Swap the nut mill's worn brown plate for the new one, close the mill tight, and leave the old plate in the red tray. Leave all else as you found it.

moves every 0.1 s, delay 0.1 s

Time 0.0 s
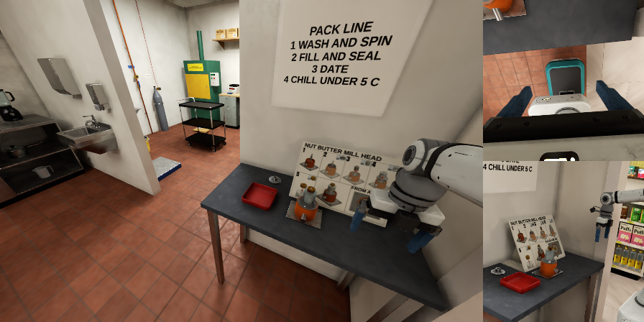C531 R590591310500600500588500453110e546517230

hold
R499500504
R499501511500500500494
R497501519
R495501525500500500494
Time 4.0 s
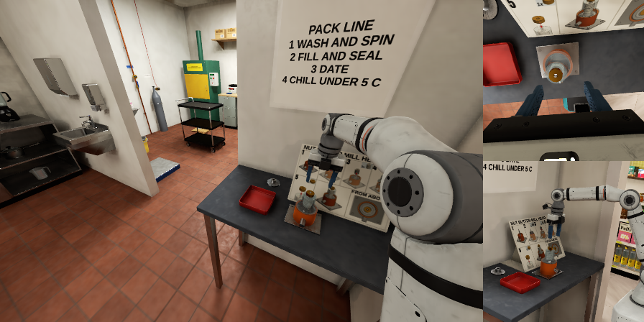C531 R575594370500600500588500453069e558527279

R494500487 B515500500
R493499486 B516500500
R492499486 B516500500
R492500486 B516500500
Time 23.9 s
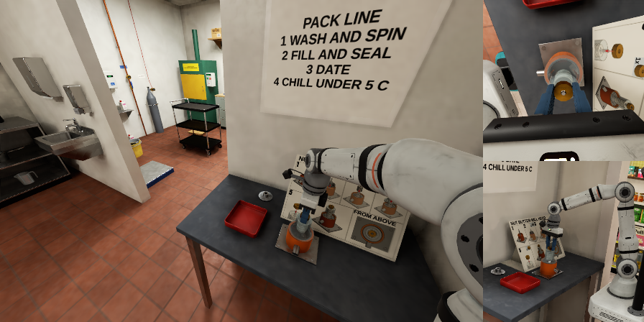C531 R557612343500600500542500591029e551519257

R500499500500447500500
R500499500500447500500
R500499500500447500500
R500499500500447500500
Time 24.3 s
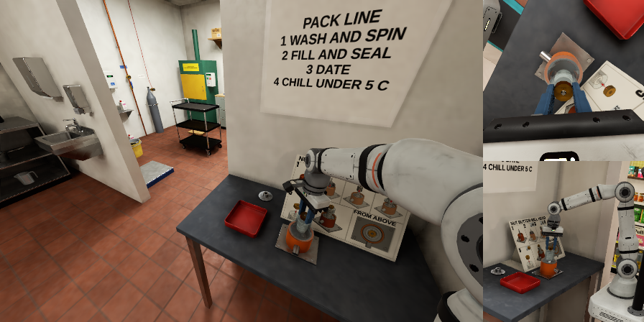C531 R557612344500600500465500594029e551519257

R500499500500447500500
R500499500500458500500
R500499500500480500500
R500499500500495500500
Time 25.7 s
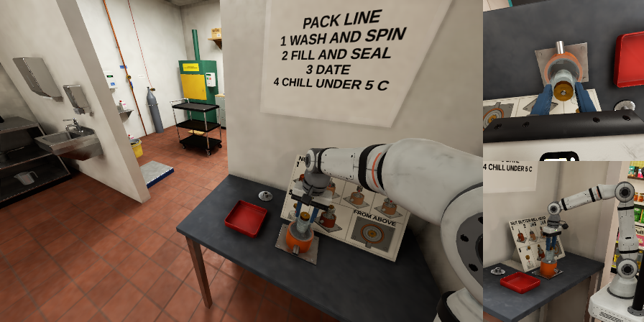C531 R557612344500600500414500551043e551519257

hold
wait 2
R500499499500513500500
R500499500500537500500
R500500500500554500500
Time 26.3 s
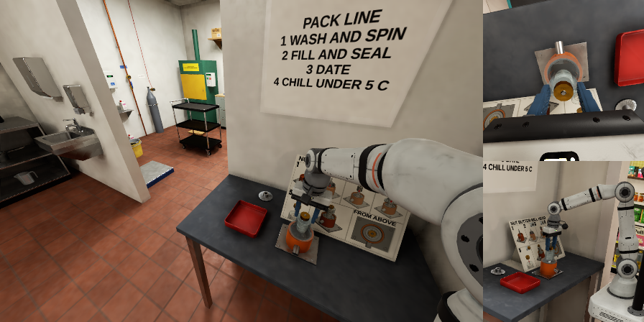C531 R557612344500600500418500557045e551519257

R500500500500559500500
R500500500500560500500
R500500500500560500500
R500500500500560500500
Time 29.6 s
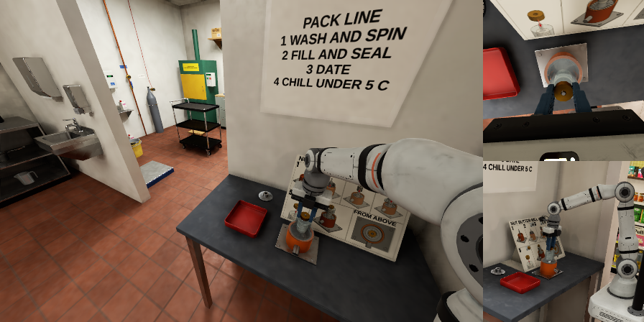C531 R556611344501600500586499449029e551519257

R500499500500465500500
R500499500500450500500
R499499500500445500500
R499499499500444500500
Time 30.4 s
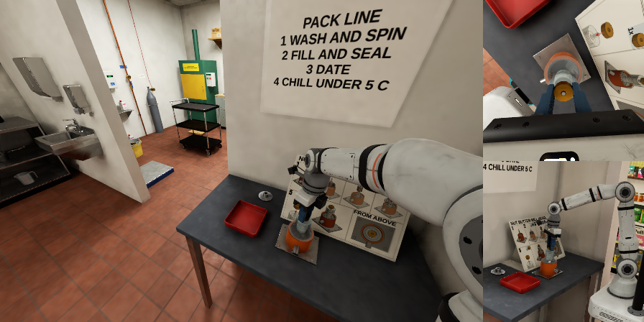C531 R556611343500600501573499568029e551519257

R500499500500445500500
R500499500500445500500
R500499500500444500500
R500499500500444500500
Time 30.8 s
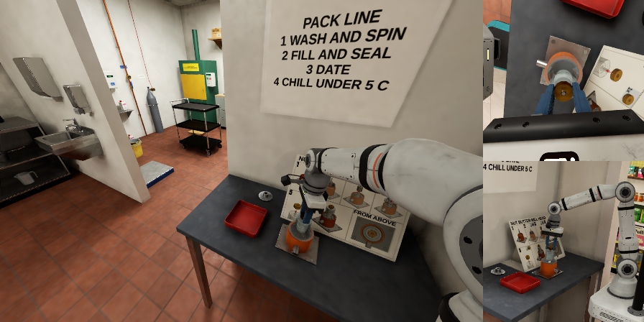C531 R557611343500600501509499600029e551519257

R500499500500444500500
R500499500500444499500
R500499500500456499500
R500499500500479500500
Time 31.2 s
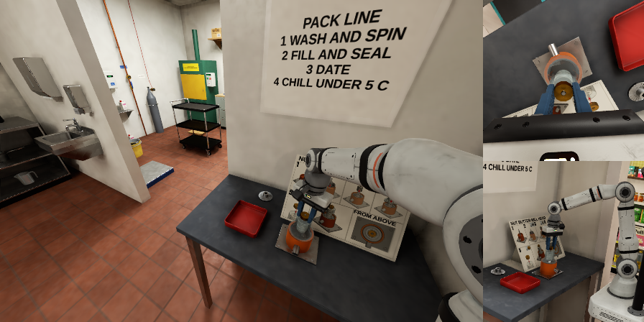C531 R557611344500600500425500566029e551519257

R500499500500495500500
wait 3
R500498499
hold
hold
R500500500500500500516
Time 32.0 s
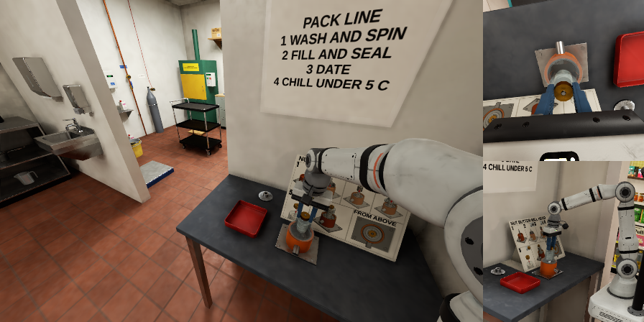C531 R557611343500600500414500551029e551519257

hold
hold
hold
hold
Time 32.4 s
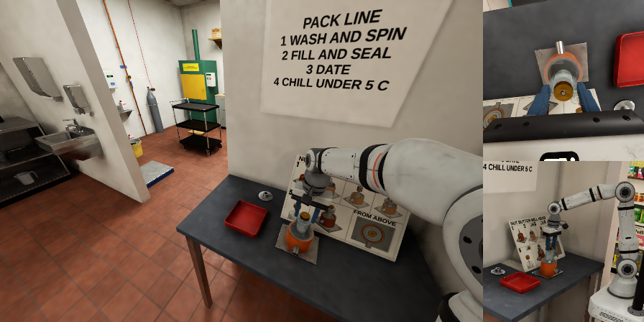C531 R557611344500600500414500551045e551519257

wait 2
R500499499500513500500
R500499500500537500500
R500500500500554500500
R500500501500559500500
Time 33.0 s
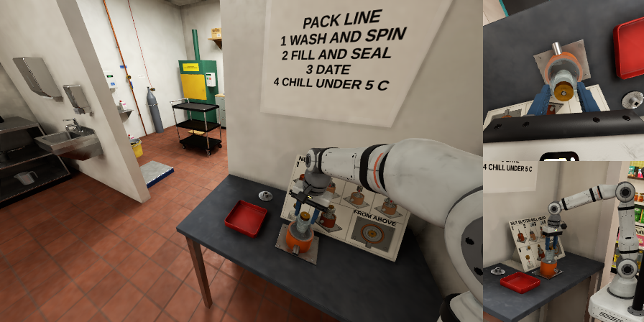C531 R557611343500600501429500571045e551519257

R501500500500560500500
R501500500500560500500
R500500500500560500500
R500500500500560500500
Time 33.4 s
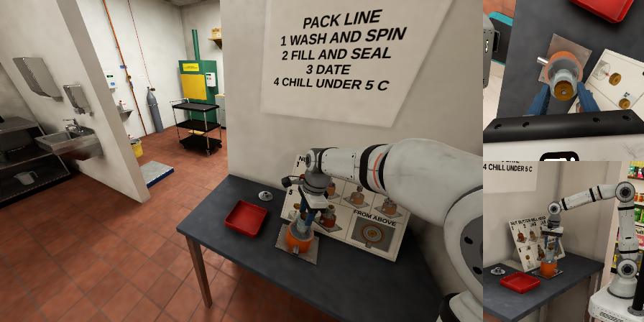C531 R557611343500600500511499599045e551519257

R500500500500560500500
R500500500500560500500
R500499500500560500500
R500499500500560500500
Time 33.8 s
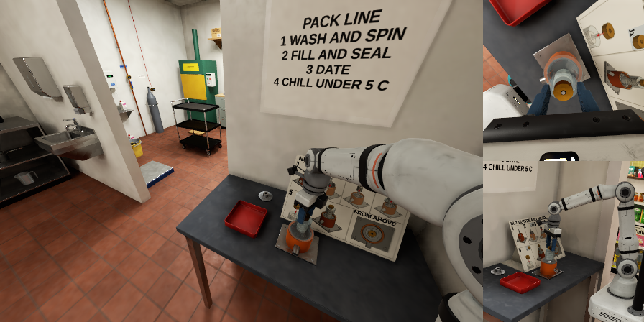C531 R557611343501600500585499553045e551519257

R500500500500559500500
R500500500500559500500
R500500500500547500500
R500500500500523500500
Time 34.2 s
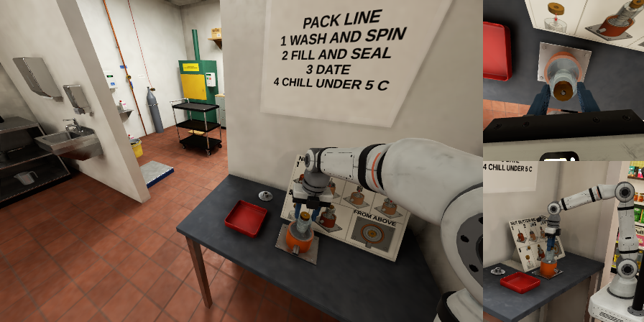C531 R556611344501600500595499468045e551519257

hold
hold
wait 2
R500499500500500500495
hold
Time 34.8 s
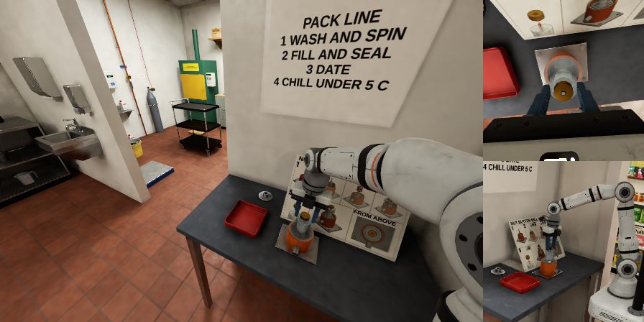C531 R556611344501600499586499449045e551519258

R500500500500500500495
hold
R500500499500500500495
hold
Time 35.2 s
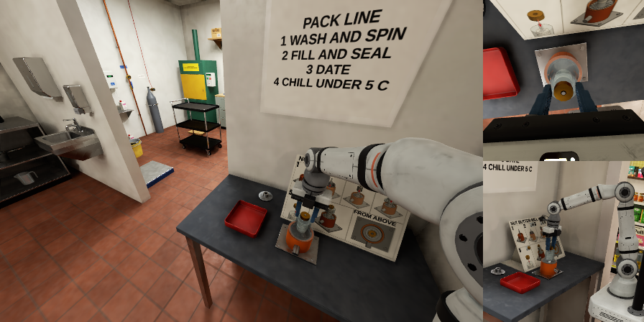C531 R556611344501600499586499449040e551519258

R500500500500500500495
R500500500500500500495
hold
R500500500500500500495
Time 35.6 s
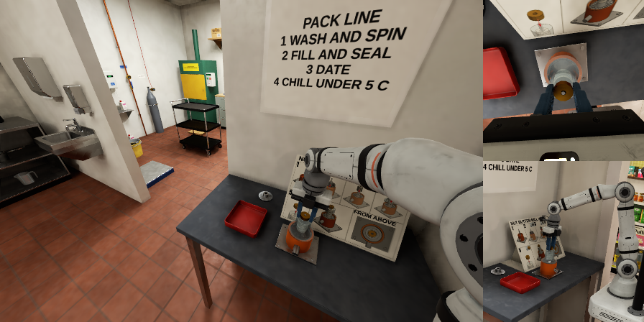C531 R556611344501600499586499449030e551519257

hold
R500500500500500500495
R500500500500500500504
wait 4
R500500500500487500500
R500500500500465500500
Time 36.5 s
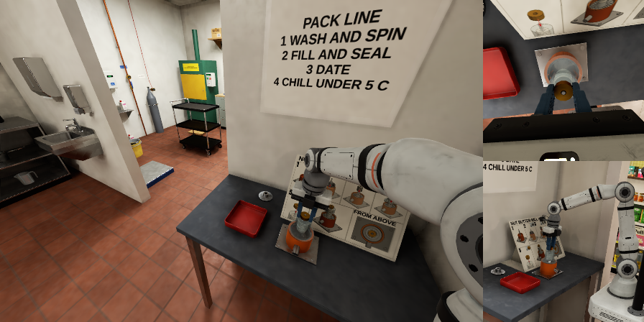C531 R556611344501600500586499449029e551519257

R500500500500450500500
R500500500500445500500
R500500500500444500500
R500500500500444500500
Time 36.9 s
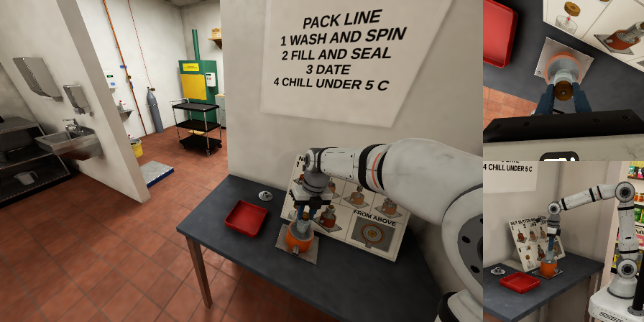C531 R556611343501600500599499512029e551519257

R500500500500444500500
R500499500500444500500
R500499500500445500500
R500499500500445500500
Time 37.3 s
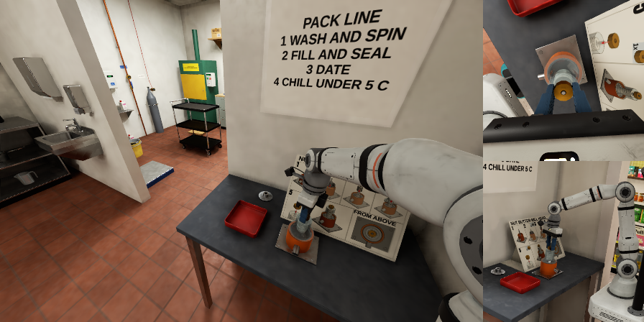C531 R557611343500600500557499582029e551519257

R500499500500444500500
R500499500500444500500
R500499500500444500500
R500499500500444500500
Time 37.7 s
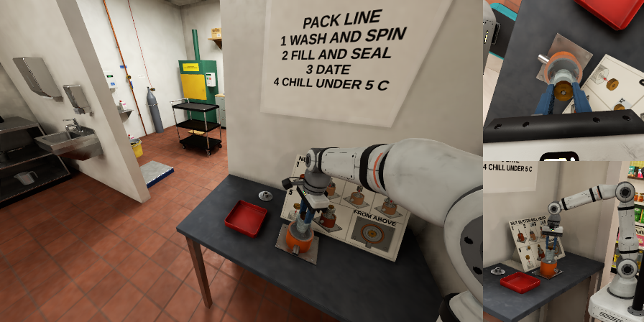C531 R557611343500600501478499598029e551519257

R500499500500444500500
R500499500500457500500
R500499500500479500500
hold
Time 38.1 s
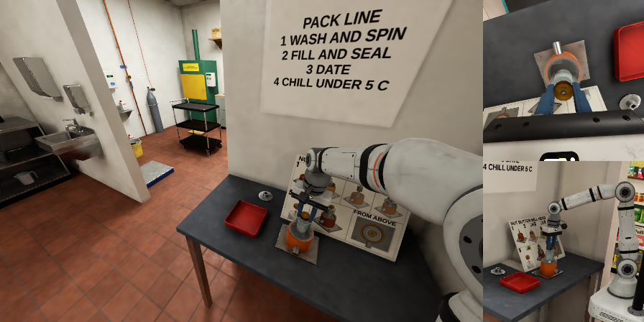C531 R557611344500600500417499555029e551519257

hold
hold
R500498500
hold
hold
R500500500500500500516
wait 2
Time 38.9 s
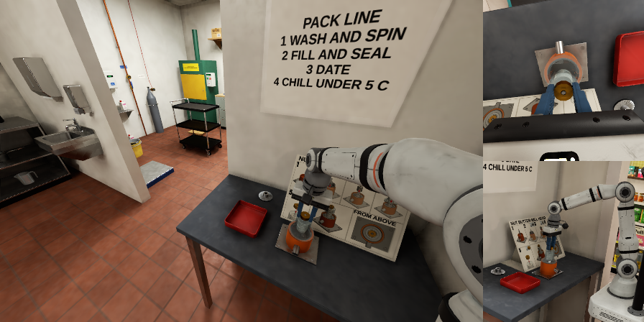C531 R557611344500600500414499551030e551519257

hold
hold
hold
hold
R500500500500511500500
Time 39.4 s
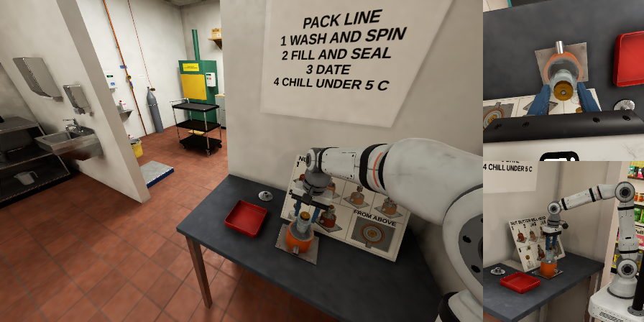C531 R557611344500600500414499551045e551519257

R500500500500535500500
R500500499500553500500
R500499499500559500500
R500499500500560500500
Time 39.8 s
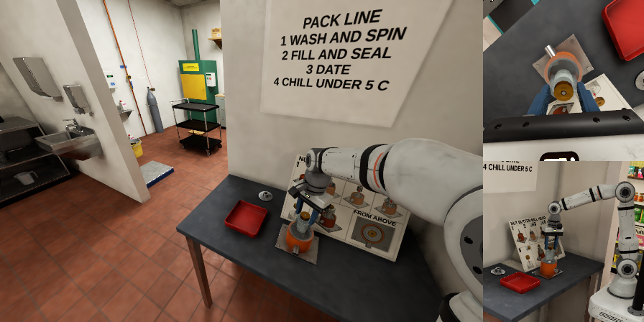C531 R557611343500600501455499589045e551519257

R500500501500560500500
R500500501500559500500
R500500500500559500500
R500500500500560500500
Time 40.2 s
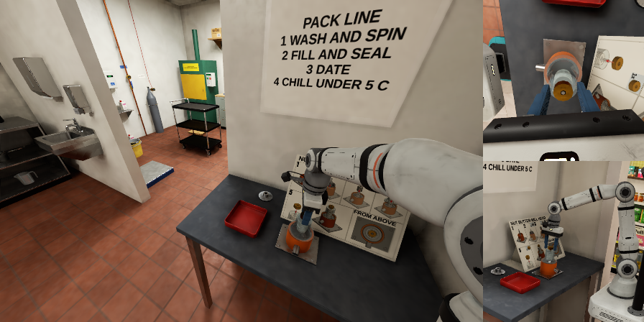C531 R557611343500600501541499591045e551519257

R500500500500560500500
R500500500500560500500
R500500499500560500500
R500499499500560500500
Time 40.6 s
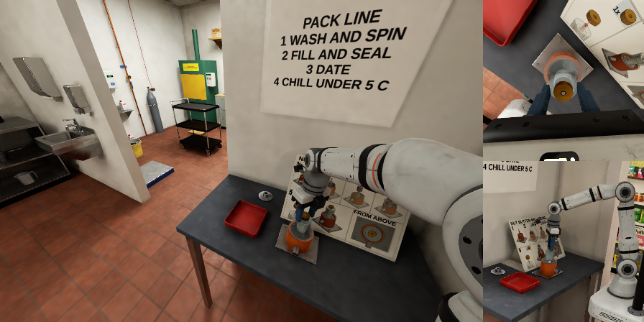C531 R556611344501600500597499524045e551519257

R500499500500560500500
R500500500500548500500
R500500500500525500500
hold
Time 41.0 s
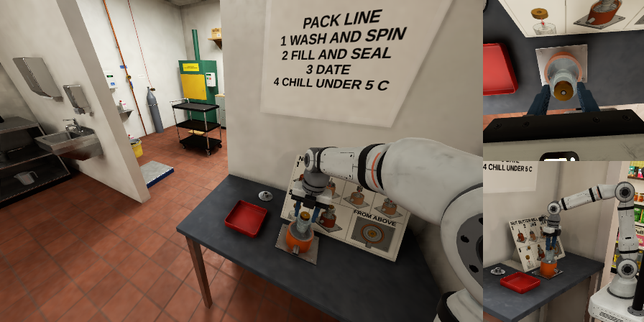C531 R556611344501600500587499451045e551519257

hold
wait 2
R500500500500500500495
hold
R500500500500500500495
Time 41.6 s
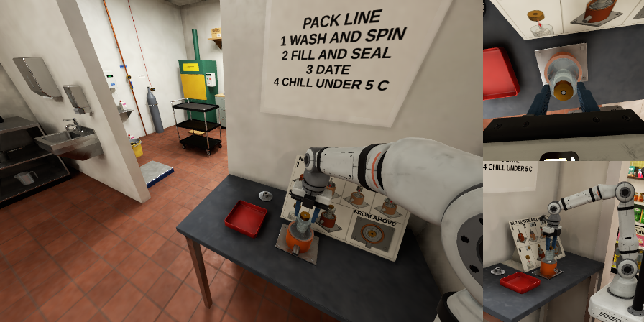C531 R556611344501600500586499449045e551519257

R500500500500500500495
hold
R500500500500500500495
R500500500500500500495
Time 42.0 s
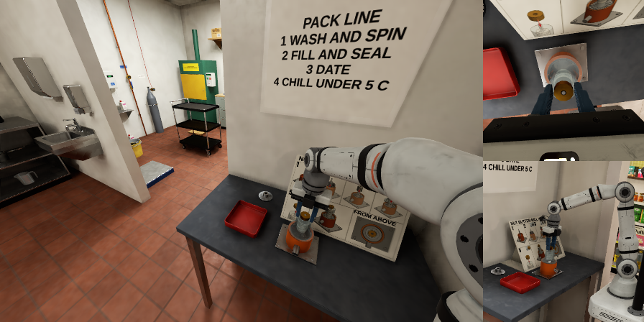C531 R556611344501600500586499449035e551519257

hold
R500500500500500500495
hold
hold
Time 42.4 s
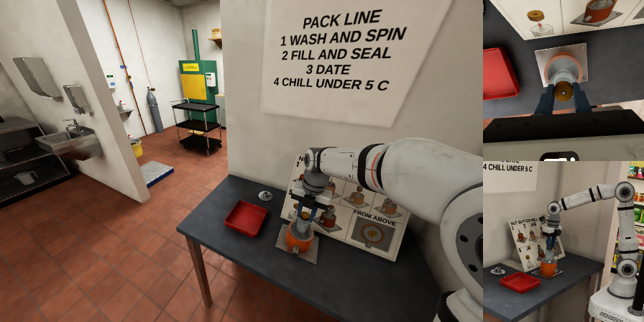C531 R556611344501600500586499449030e551519257

hold
R500500500500500500495
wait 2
R500500500500489500504
R500500500500468500500
R500500500500451500500
R500499500500445500500
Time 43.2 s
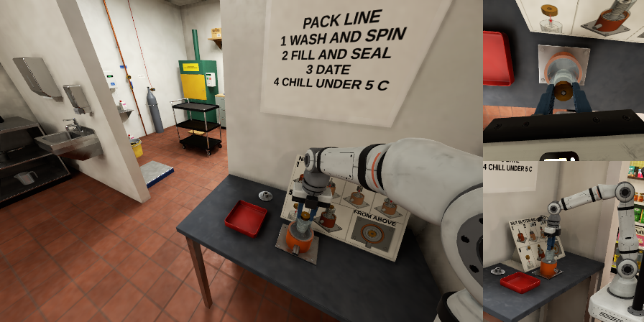C531 R556611344501600500598499478029e551519257

R500499500500444500500
R500499499500444500500
R500499499500444500500
R500499499500444500500
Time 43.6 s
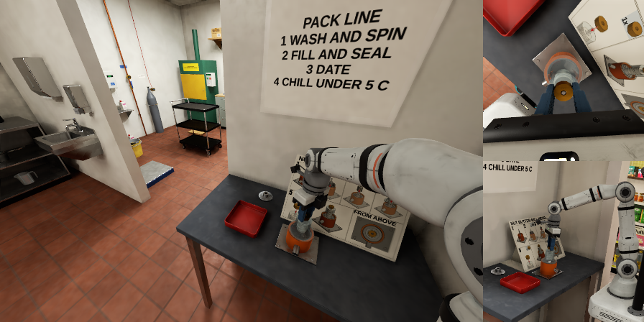C531 R557611343501600501581499558029e551519257

R500499500500444500500
R500499500500444500500
R500499500500444500500
R500499500500445500500
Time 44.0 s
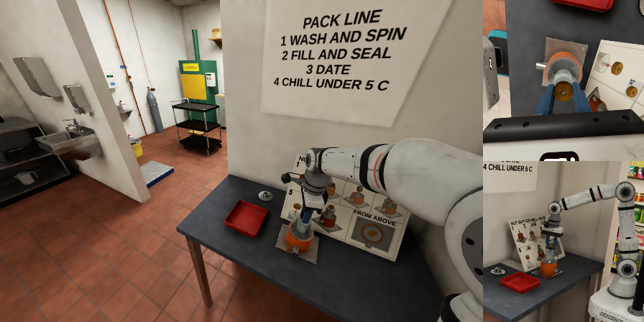C531 R557611343500600501511499599029e551519257

R500499500500445500500
R500499500500444500500
R500499500500444500500
R500499500500454500500
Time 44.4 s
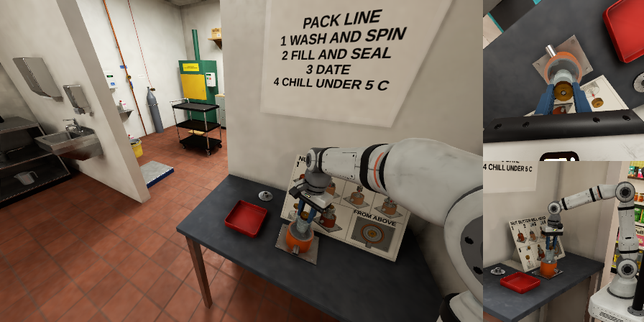C531 R557611344499600501434499575029e551519257

R500499500500476500500
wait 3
R499498501
R499497501
hold
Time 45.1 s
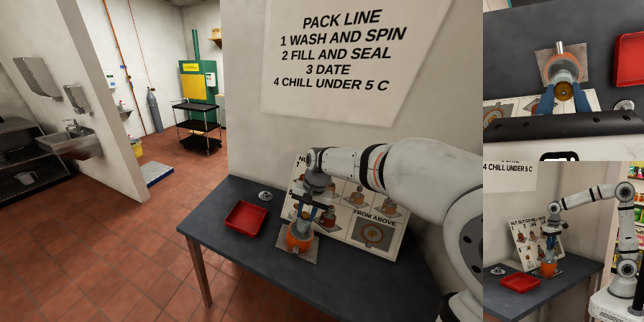C531 R557611344499600500414499551029e551519257

hold
R500500500500500500516
hold
hold
hold
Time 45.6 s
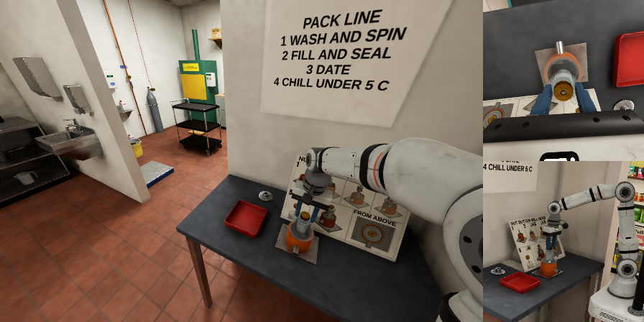C531 R557611344499600500414499551039e551519257

hold
hold
R500500500500509500500
R500500500500532500500
R500500500500552500500
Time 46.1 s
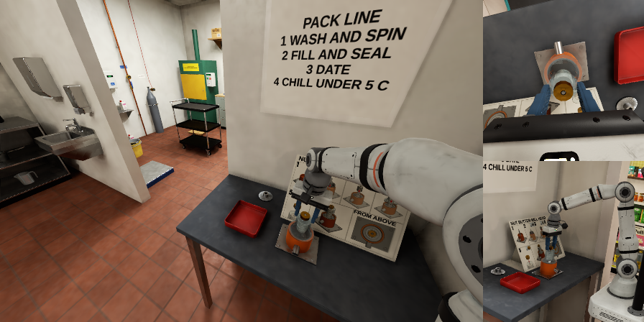C531 R557611344499600500420499561045e551519257

R500499500500559500500
R500499500500560500500
R500500500500560500500
R500500500500560500500
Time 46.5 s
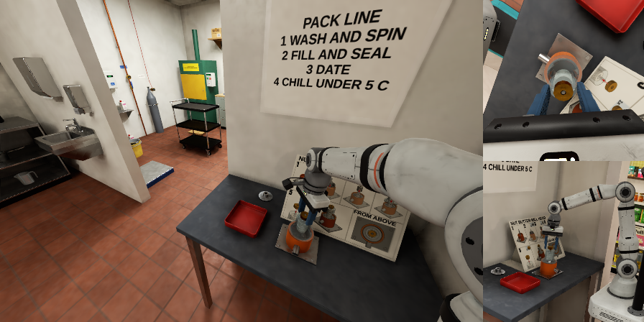C531 R557611344500600501496499600045e551519257

R500500500500560500500
R500500500500559500500
R500500500500559500500
R500500500500560500500
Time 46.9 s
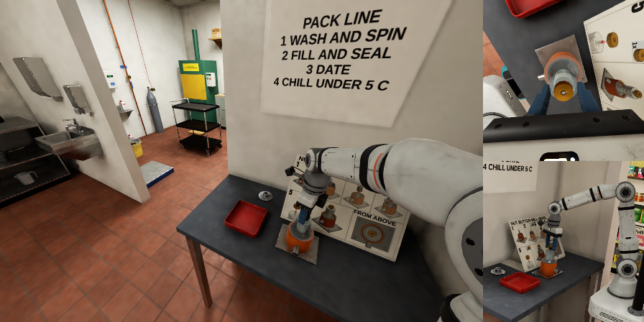C531 R557611343501600501575499566045e551519257

R500499499500560500500
R500499499500560500500
R501500500500560500500
R501500500500551500500
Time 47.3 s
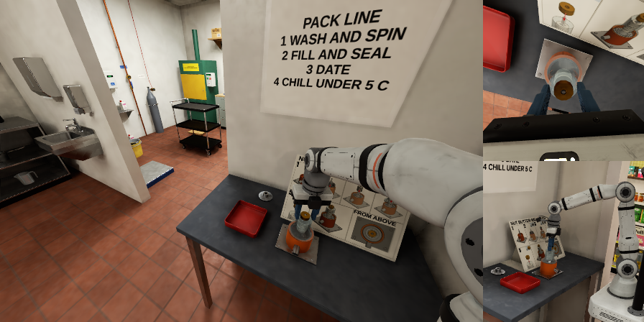C531 R556611343501600500598499482045e551519257

R500500500500528500500
hold
hold
hold
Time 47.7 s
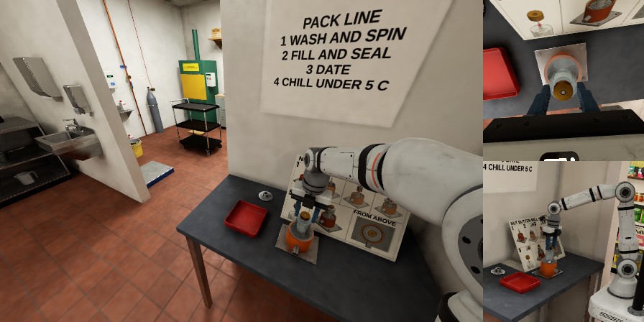C531 R556611344501600500586499449045e551519257

hold
R500500500500500500495
hold
R500500500500500500495
hold
R500499500500500500495
hold
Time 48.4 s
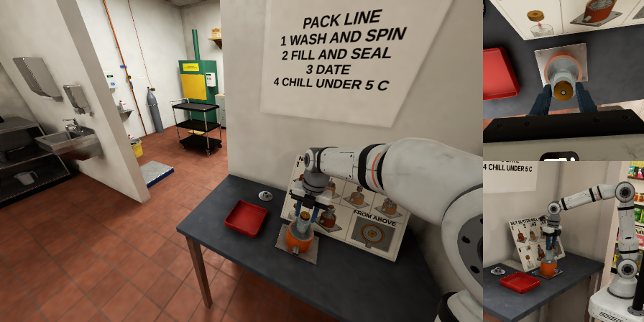C531 R556611344501600500586499449040e551519257

R500500500500500500495
R500500500500500500495
hold
R500500500500500500495
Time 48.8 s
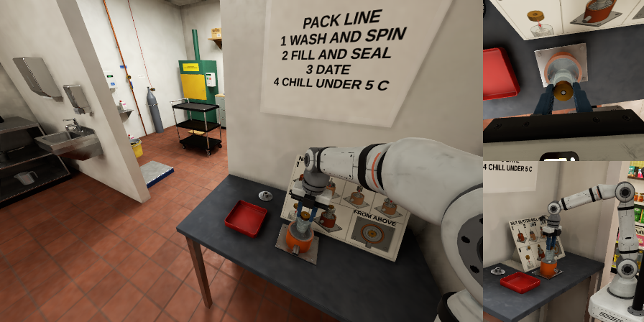C531 R556611344501600500586499449031e551519257

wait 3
R500500500500500500495
hold
hold
R500500500500500500504
hold
hold
R500500500500491500500
R500500500500470500500
